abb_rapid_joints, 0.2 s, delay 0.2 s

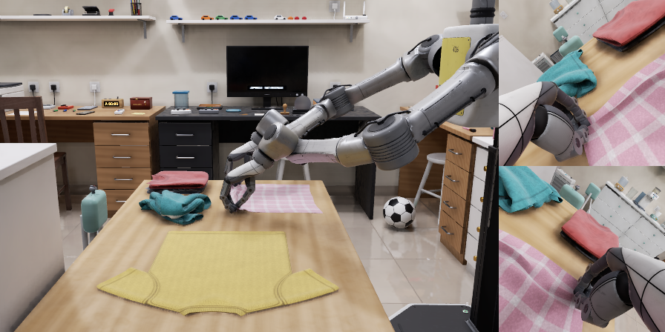R joints 54 33 -69 81 27 -60 70, 761 -125 774, 2 0 -100, 100 1 2, 0, tips 20 54 126, 24 64 133, 6 63 132, -11 69 131. L joints 52 35 -68 85 25 -62 71, 749 135 774, 3 0 -100, -100 -1 -3, 0, tips 20 -54 126, 25 -66 133, 6 -64 131, -11 -70 131. Torso joints 704. Base. Camera 679 1485 1222, 3 -97 -24, -100 -3 0
T_ROB_R: MoveAbsJ [53.9,33.5,-69.3,81.5,27.1,-60.1,70.3], vmax, fine, tool0;
T_ROB_R: g_MoveTo 0.0;
T_ROB_R: Set_thumb [19.8,53.7,126.4];
T_ROB_R: Set_index [24.1,64.2,133.2];
T_ROB_R: Set_middle [6.2,63.1,131.6];
T_ROB_R: Set_ring [-11.0,68.7,131.4];
T_ROB_L: MoveAbsJ [51.8,34.8,-67.6,84.6,25.1,-62.4,71.2], vmax, fine, tool0;
T_ROB_L: g_MoveTo 0.0;
T_ROB_L: Set_thumb [20.0,-54.5,125.6];
T_ROB_L: Set_index [24.8,-66.0,133.4];
T_ROB_L: Set_middle [6.2,-63.8,131.1];
T_ROB_L: Set_ring [-11.0,-70.3,131.2];
Set_torso [704.5];
Set_base [0.0,0.0,0.0];

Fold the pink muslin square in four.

T_ROB_R: MoveAbsJ [53.5,33.8,-69.2,82.5,26.8,-60.6,70.6], vmax, fine, tool0;
T_ROB_R: Set_thumb [18.7,61.7,124.2];
T_ROB_R: Set_index [22.5,50.7,129.7];
T_ROB_R: Set_middle [6.2,58.6,132.3];
T_ROB_R: Set_ring [-11.0,61.1,131.4];
T_ROB_L: MoveAbsJ [51.4,35.2,-67.5,85.9,24.8,-63.1,71.6], vmax, fine, tool0;
T_ROB_L: Set_thumb [20.0,-70.7,117.9];
T_ROB_L: Set_index [21.8,-47.0,126.6];
T_ROB_L: Set_middle [6.3,-57.5,130.2];
T_ROB_L: Set_ring [-11.0,-62.5,131.3];
Set_base [-0.1,-0.1,0.0];
